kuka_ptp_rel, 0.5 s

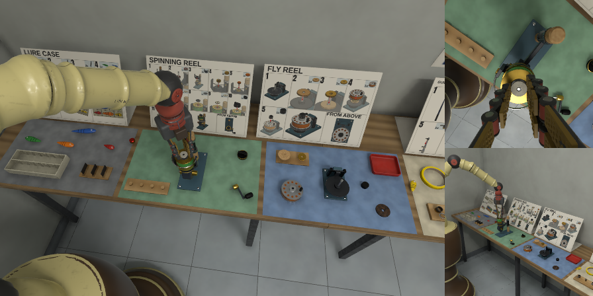R joints 46 8 31 89 0 51 113, 418 -404 210, 0 0 -100, 36 -93 0, 23. Torso joints 158. Base. Camera -58 -470 932, 54 -7 -84, -17 -99 -2

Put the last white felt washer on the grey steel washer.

PTP_REL {A1 0.07, A2 0.17, A3 0.22, A4 0.07, A5 0.00, A6 -0.46, A7 -0.06}
GRIP(15.3)
